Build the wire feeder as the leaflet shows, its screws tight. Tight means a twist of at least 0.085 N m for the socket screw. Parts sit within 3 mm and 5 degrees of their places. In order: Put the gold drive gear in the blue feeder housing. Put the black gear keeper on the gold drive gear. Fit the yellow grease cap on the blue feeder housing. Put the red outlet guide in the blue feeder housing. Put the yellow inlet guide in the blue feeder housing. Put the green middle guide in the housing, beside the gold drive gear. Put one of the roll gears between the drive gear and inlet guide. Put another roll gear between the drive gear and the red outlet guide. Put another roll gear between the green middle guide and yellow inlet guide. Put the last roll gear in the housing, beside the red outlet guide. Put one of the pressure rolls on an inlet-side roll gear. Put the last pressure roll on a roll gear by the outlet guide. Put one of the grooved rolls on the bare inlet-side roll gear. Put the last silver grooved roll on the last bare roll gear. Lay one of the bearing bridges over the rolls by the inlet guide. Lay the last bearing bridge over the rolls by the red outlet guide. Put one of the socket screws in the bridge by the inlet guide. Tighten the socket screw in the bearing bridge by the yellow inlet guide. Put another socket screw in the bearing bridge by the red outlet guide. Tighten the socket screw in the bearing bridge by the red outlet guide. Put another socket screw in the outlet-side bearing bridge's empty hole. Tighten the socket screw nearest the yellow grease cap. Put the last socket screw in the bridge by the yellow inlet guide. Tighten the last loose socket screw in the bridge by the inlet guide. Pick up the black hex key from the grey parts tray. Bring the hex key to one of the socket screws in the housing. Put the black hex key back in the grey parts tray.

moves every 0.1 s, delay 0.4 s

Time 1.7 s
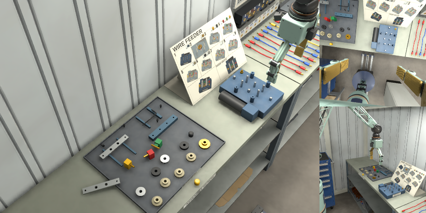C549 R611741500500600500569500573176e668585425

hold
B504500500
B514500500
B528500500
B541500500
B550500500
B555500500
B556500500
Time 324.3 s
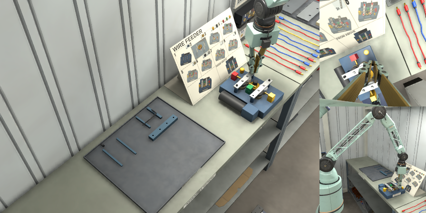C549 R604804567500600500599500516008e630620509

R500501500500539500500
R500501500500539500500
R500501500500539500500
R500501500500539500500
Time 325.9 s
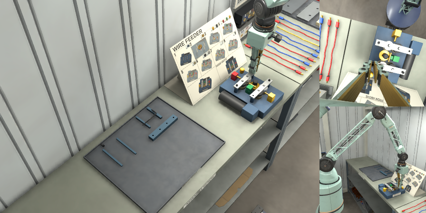C549 R604804567500600500434500425008e629620509

hold
R500500500500483500500
R500500500500466500500
R500500500500460500500
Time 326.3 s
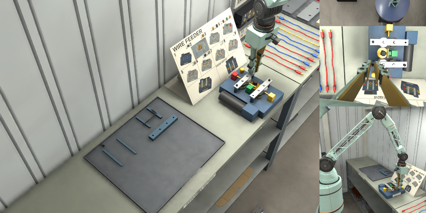C549 R604804567500600500422500437015e629620509

R500500500500460500500
R500500500500461500500
R500500500500461500500
R500500500500460500500
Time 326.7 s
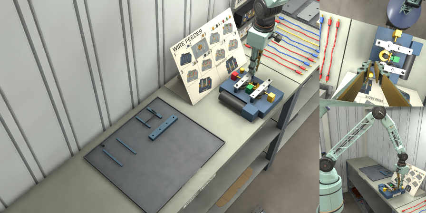C549 R604804567500600500441500420015e629620509

R500500500500460500500
R500500500500461500500
R500500500500461500500
R500500500500461500500
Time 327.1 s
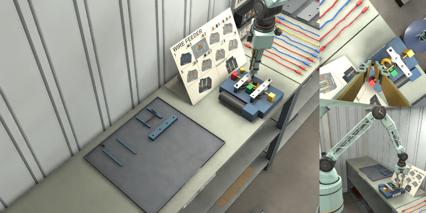C549 R604804567500600500506500400015e629620509

R500500500500461500500
R500500500500460500500
R500500500500460500500
R500500500500461500500
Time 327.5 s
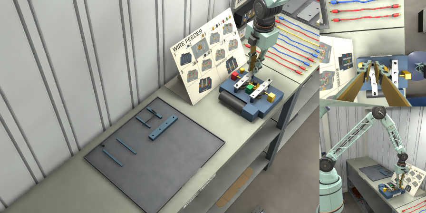C549 R603804567500600500562500422015e629620509

R500500500500461500500
R500500500500461500500
R500500500500461500500
R500500500500461500500
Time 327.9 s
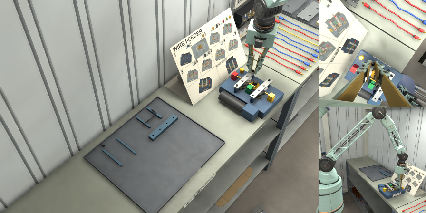C549 R603804567500600500596500472015e629620509

R500500500500460500500
R500500500500460500500
R500500500500461500500
R500500500500461500500
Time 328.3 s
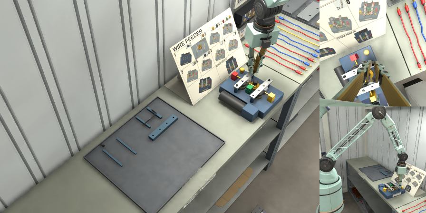C549 R603804567500600500595500532015e630620509

R500500501500461500500
R500500501500461500500
R500500500500461500500
R500499499500460500500
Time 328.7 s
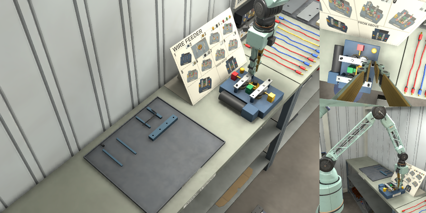C549 R603804567500600500559500581015e630620509

R500499500501460500500
R500500500501461500500
R500500500500461500500
R500500500500461500500
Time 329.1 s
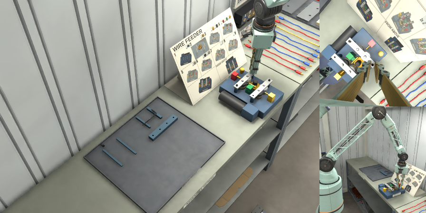C549 R603804567500600500502500600015e630620509

R500500500500461500500
R500500500500460500500
R500500500500460500500
R500500500500461500500
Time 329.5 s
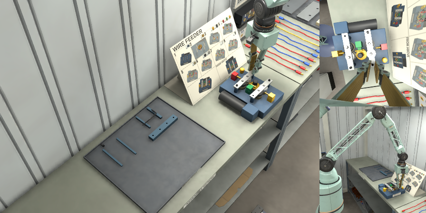C549 R603804567500600500444500583015e629620509

R500500500500461500500
R500500500500461500500
R500500500500466500485
R500500500500481500500
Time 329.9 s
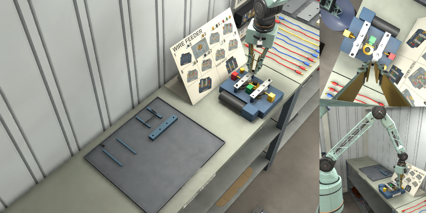C549 R603804567500600500406500535015e630620509

R500500500500494500500
hold
hold
hold
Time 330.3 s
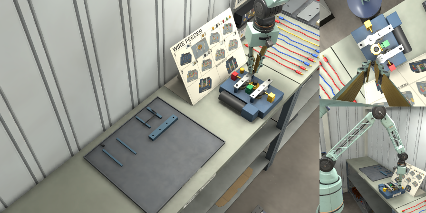C549 R603804567500600500402500483012e630620509

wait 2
R500500500500517500500
R500500500500535500500
R500500500500540500500
R500500500500539500500
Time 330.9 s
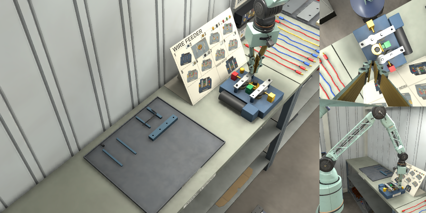C549 R604804567500600500402500481008e630620509

R500500500500539500500
R500500500500539500500
R499500500500540500500
R499500500500540500500
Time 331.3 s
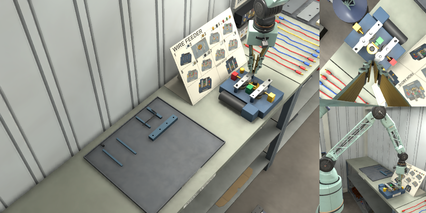C549 R604804567500600500403500522008e630620509

R499500500500539500500
R500500500500539500500
R500500500500539500500
R499500500500539500500
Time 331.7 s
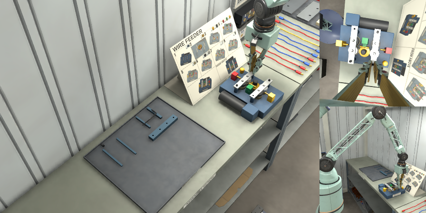C549 R604804567500600500433500574008e630620509

R499500500500539500500
R499500500500540500500
R500500500500540501500
R500500501500539501500
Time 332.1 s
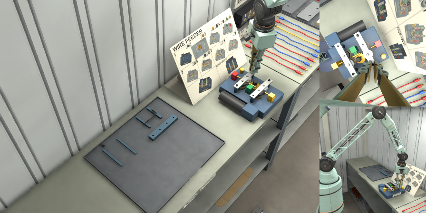C549 R604804567500600500488500599008e629620509

R499500501500539500500
R499500501500539499500
R499500500500539500500
R500500501501539501500
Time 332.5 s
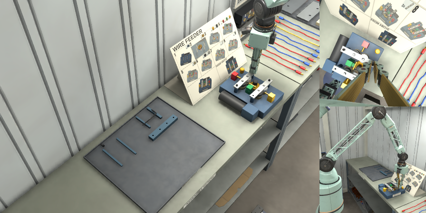C549 R604804567500600500548500588008e629620509

R500500501501539501500
R500500501500539500500
R500500501500539500500
R500500501500539500500
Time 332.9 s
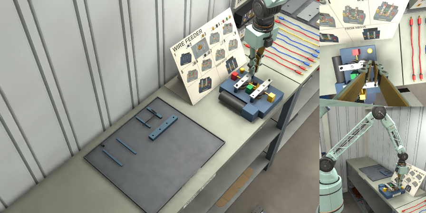C549 R604804567501600500589499545008e629620509

R500500501500540500500
R500500501500540500500
R500500501501539500500
R500500501501539500500
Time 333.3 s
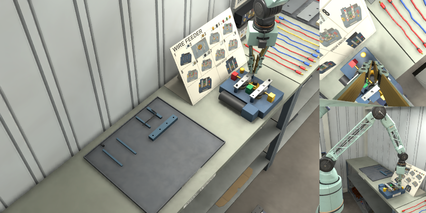C549 R603804567500600500599500486008e629620509

R500500501500539500500
R500500501500539501500
R500501500500539500500
R500501500501539500500
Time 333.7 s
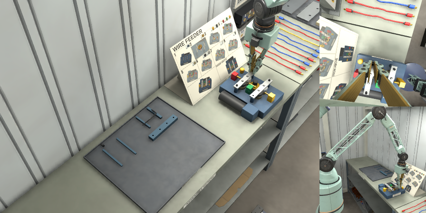C549 R603804567500600500572500431008e629620509

R500501500500540500500
R500501500500540500500
R500501500500539500500
R500501500500539500500
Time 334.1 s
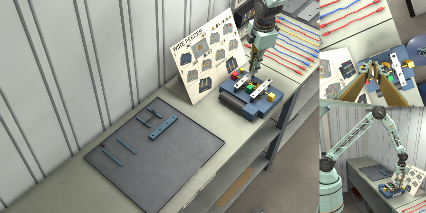C549 R603804567500600500520500402008e630620509

R500501500500539501500
R500501500500534500510
R500501500500519499506
hold
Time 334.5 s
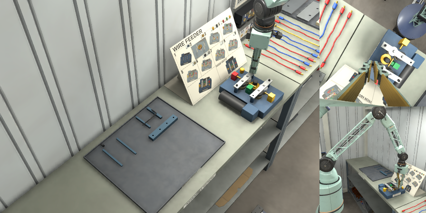C549 R603804567501600500459500409008e629620509

hold
hold
hold
R500500500500483500500
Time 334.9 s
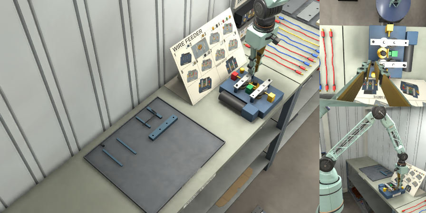C549 R603804567500600500423500436016e629620509

R500500500500466500500
R500500500500461500500
R500500500500461500500
R500500500500461500500
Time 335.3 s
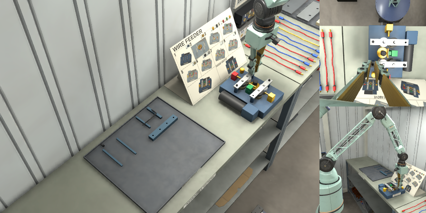C549 R603804567500600500422500437015e629620509

R500500500500461500500
R500500500500461500500
R500500500500461500500
R500500500500461500500
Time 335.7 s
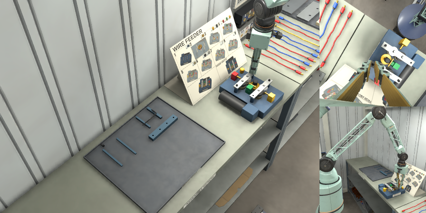C549 R603804567500600500474500403015e629620509

R500500500500461500500
R500500500500461500500
R501500500500461500500
R501500500500461500500
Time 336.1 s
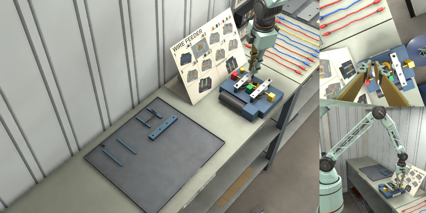C549 R603804567500600500534500406015e629620509

R500500500500461500500
R499500500500461500500
R500500500500461500500
R500500500500461499500
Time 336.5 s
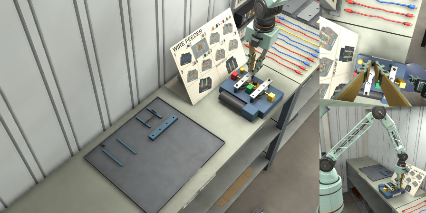C549 R603804567500600500577500437015e630620509

R500500500500461499500
R500501500500461500500
R501501500500461500500
R500500500500462500500
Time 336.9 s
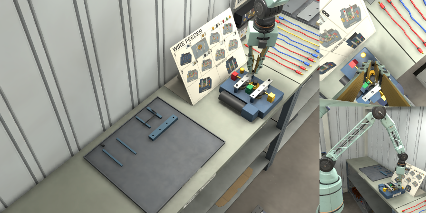C549 R604804567500600500600500499015e630620509

R500500500500461500500
R500500500500461500500
R500500500500461500500
R500500500500461500500
